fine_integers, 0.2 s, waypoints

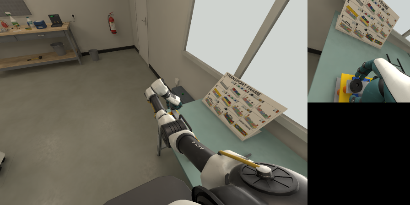R 535 -369 946, 0 0 -100, -43 -90 0, 43, tips 14 18 124, 24 76 125, 7 76 125, -10 41 64, -22 40 58. Base. Head -22 45. Camera 69 -34 1558, 65 -26 -71, -37 -93 0
53534,-36870,94615,30656,-6858,-19,4284,1421,1781,12388,2365,7553,12515,659,7576,12520,-996,4093,6389,-2190,3988,5806,0,0,0,-3827,7859

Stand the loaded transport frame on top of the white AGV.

53528,-36872,96077,30687,-6766,-13,4276,1421,1728,12389,2360,7541,12517,662,7631,12488,-998,4101,6515,-2143,3990,5721,27,-2,4,-3825,7860
